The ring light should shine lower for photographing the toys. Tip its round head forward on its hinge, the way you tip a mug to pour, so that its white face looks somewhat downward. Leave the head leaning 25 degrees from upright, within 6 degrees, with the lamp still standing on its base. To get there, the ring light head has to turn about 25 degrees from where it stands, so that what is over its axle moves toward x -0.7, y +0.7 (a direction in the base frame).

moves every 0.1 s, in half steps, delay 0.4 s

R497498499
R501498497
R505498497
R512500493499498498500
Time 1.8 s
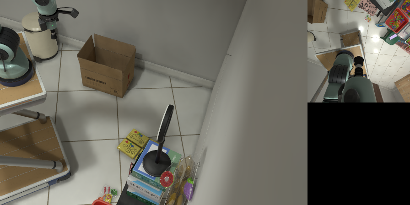C553 R419712479500600500544500410040e328643495

R520502486499496498500
R528502481499496498500
R538500478499494498500
R547500473498494497500
R554504466498492497500
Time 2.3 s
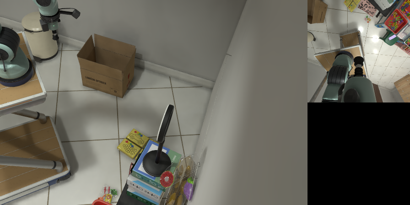C553 R421712478500600500545499411040e330643495

R560508460496490498500
R564508458495490496500
R570506457497490495500
R577504453497490495500
R581506448495488496500
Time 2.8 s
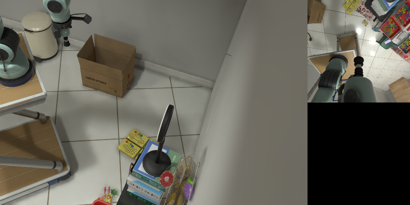C553 R435713470502600498551497414040e343640495

R583506447494486494500
R586508450496486493500
R589510450496486493500
R589510450494486494500
R587510451494484494500
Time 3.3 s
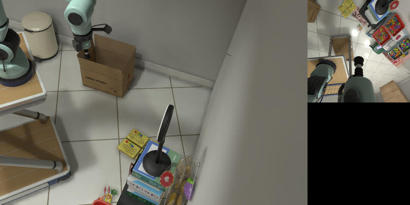C553 R456715457506600495560493420040e367640496

R588510453496484493500
R588510453496484493500
R585508455495484491500
R583510456495484491500
R578510459494484494500
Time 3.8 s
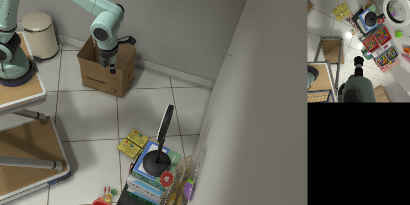C553 R482718443512599493570486430040e394647493

R574510464494484494500
R568512465496486493500
R563514468496486493500
R559514470494486494500
R557514474494486494500
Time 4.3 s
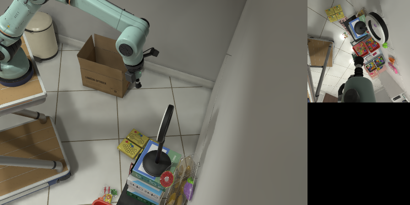C553 R506722431518598491579480443040e415659485

R550514475496486493500
R546510480496488493500
R541508483497488495500
R538508485497488495500
R533508485497490495500
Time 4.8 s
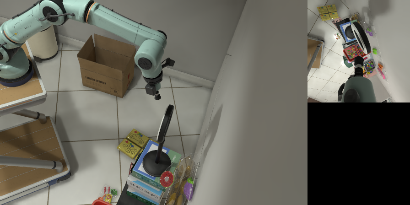C553 R523727422524596490585474455040e429673476

R528506488497492495500
R523506491498492497500
R520506495498494497500
R517506497498494497500
R511502498
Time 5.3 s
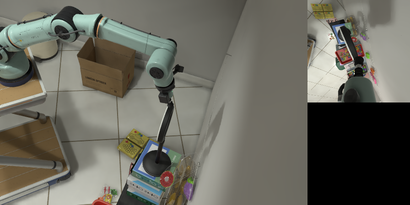C553 R535730417529595490588469465040e438686470

R506500499499498498500
R502500499499498498500
R500498500
hold
hold
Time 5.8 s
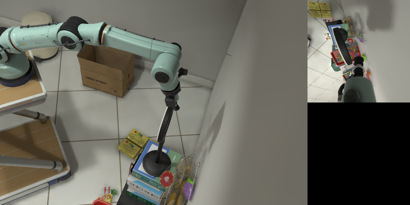C553 R540732416532594490589467470040e443695467

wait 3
R495494503
hold
R494494501
hold
hold
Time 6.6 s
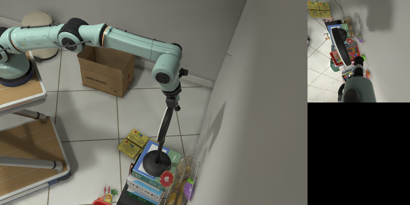C553 R541732416532594490589466471040e443696467

hold
R498502501
R498506501
R498508501
R498506501
R500506500
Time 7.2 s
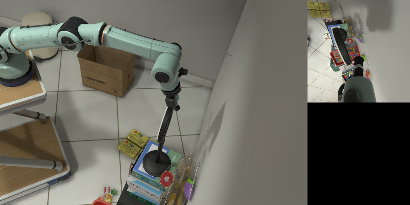C553 R540732416533594490589466471040e443695467

R500506500
R498508501
R498508501
R498506501
R498508501
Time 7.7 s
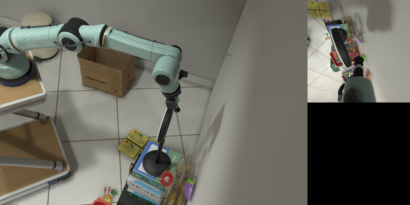C553 R541735415532594490589466471040e443696467

R498508501
R498508501
R498508501
R498508501
R498508501
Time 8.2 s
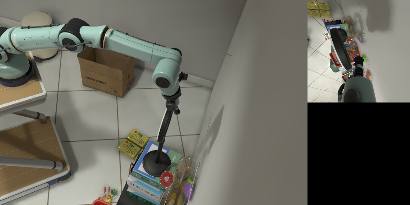C553 R542738415532594490589466471040e443696467

R498508501
R497508502
R494508501
R494506501
R495506503
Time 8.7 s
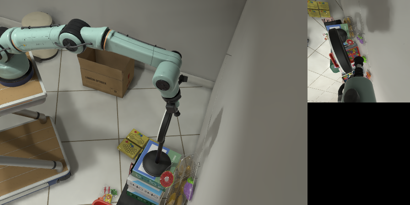C553 R542741415533594490589466471040e444697467

R493506504
R492504502
R489502502
R488500503
R489498504
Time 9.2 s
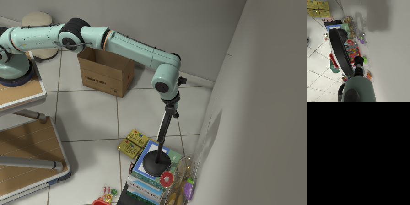C553 R541744416532594490589466471040e443696467

R489496504499500498500
R489496504498500497500
R489496504498500497500
R490496503500500496500
R490496503500500496500
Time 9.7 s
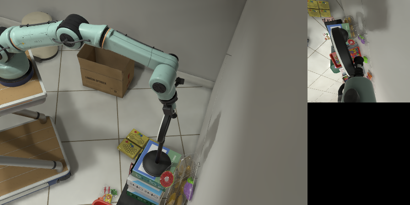C553 R539745416533594490589466471040e442693468

R490496503497500495500
R490494503497500495500
R490494503500500496500
R489496502500500496500
R488496503498500497500
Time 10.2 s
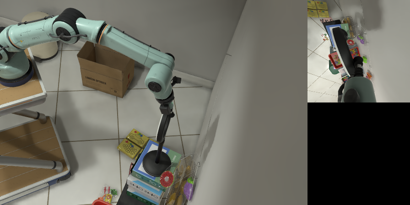C553 R537745417536593489588462471040e439688469

hold
R497498502499500498500
hold
R497496502
hold
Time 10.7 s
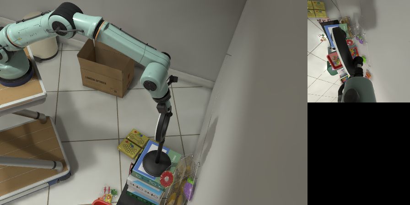C553 R535745417540591487587458472040e436683471

R495496503499500498500
R490496503500500496500
R489494504499500494500
R488496503497500495500
R488496503497500495500
R488496503499500494500
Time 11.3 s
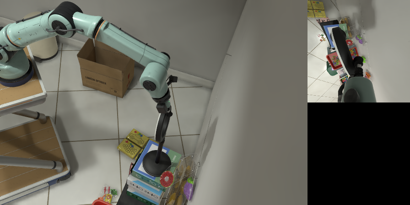C553 R535745418540590487586457472040e436682472

R487496505499500494500
R487496505499500494500
R487496505498500492500
R488498503497500495500
R489496504497500495500
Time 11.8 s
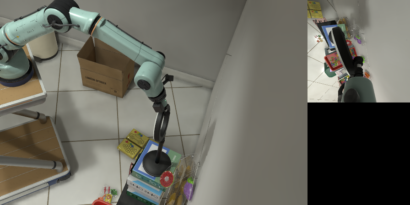C553 R533745418545588485584453473040e433678473

R487496505499500494500
R487496505499500494500
R487498505498500492500
R487498505498500492500
R489496504497500495500
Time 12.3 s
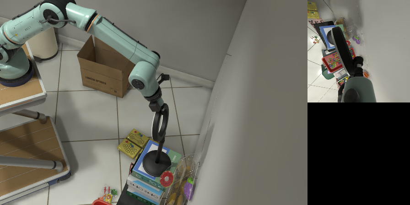C553 R531745419550585484581448474040e430674475

R489498504497500495500
R486498504499500494500
R486496504499500494500
R487496505499500494500
R487498505499500494500
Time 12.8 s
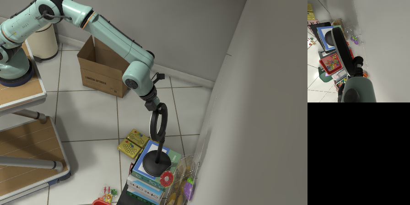C553 R528745420555581482578442475040e427670476

R486500504496500493500
R489500504496500493500
R487500505499500494500
R486500504499500494500
R489496504499500494500
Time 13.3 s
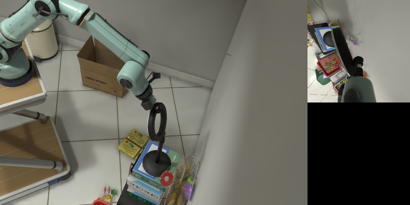C553 R525746421560578481574437476040e424667476

R490498506499500494500
R490498503
R490500503498500497500
R492498502498500497500
hold
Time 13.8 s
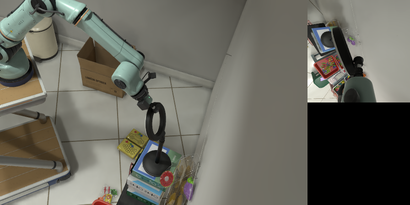C553 R523746422564574479571433477040e421665477

hold
R496494500
R497488499501500502500
R497480499502500503500
R497472499501500506500
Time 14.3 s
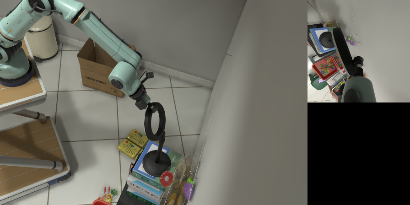C553 R521746422567571478568430478040e420664477

R497464499502500508500
R497460502502500508500
R492456502503500510500
R487454505505500513500
R481452507505500513500
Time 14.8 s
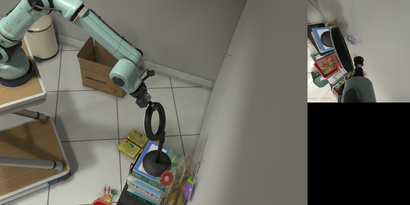C553 R521742422564574479571433477040e419663477

R475450508504500514500
R467452510504500514500
R464456514506500515500
R458458515506500515500
R453462515505500516500
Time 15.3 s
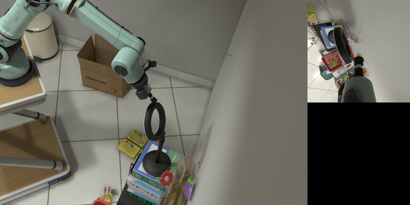C553 R519730423555581482577442475040e416661479

R450466518504500514500
R448470519505500513500
R447476517504500511500
R450480513503500510500
R457484513502500508500
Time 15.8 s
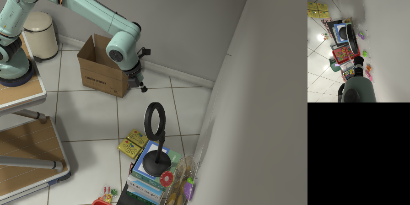C553 R508720427543589486585455473040e409656482

R463488512502500508500
R473490509
R481494507502500503500
hold
hold
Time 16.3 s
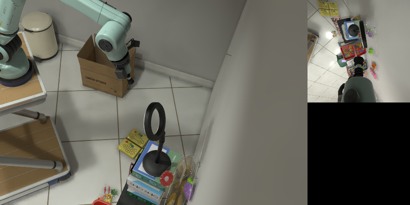C553 R496715431535593489589464471040e400650484

hold
hold
hold
hold
hold
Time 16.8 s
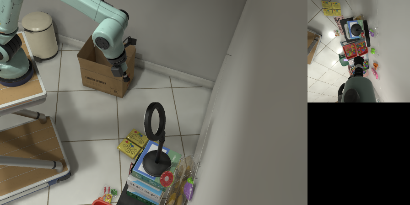C553 R493714432532594490589466471040e398649485

hold
hold
hold
hold
hold
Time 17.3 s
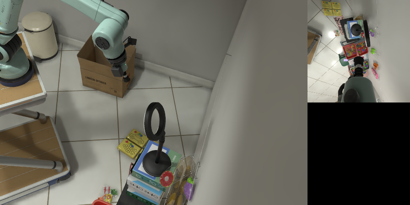C553 R493714432532594490589466471040e398649485

done
